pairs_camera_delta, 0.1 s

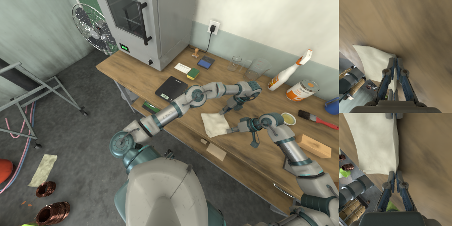R 365 108 683, -35 34 87, 93 2 37, 3. L 347 -2 743, -32 54 78, 93 2 36, 4. Base. Camera 1589, 0 -46 -89

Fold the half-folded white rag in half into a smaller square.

R: position x=+6 y=+6 z=-4 rotation rx=+0.0 ry=+0.8 rz=-0.4 grip=-3 | L: position x=+6 y=+7 z=-3 rotation rx=+0.0 ry=+0.5 rz=-0.4 grip=-4 | base forward=+0 left=+0 turn_left=+0.0
